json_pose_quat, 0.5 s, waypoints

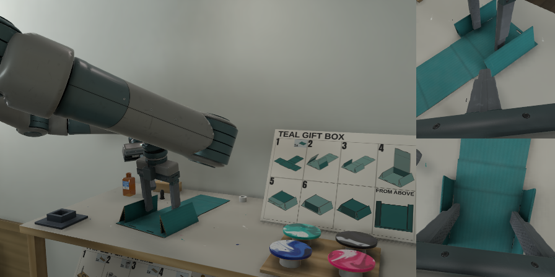R 602 44 32, 17 10 -98, 19 -98 -7, 100. L 657 172 76, -18 -65 -74, -95 31 -4, 0. Base. Camera -81 -884 421, 68 72 -15, 73 -69 -1
{"right": {"position": [0.602, 0.044, 0.032], "rotation": [0.042, -0.991, -0.091, -0.089], "gripper": 0.100}, "left": {"position": [0.657, 0.172, 0.076], "rotation": [0.280, 0.543, -0.758, 0.228], "gripper": 0.000}, "base": [0.000, 0.000, 0.000]}

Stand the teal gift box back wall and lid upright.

{"right": {"position": [0.604, 0.044, 0.028], "rotation": [0.011, -0.990, -0.094, -0.105], "gripper": 0.106}, "left": {"position": [0.677, 0.164, 0.043], "rotation": [0.301, 0.574, -0.724, 0.236]}}
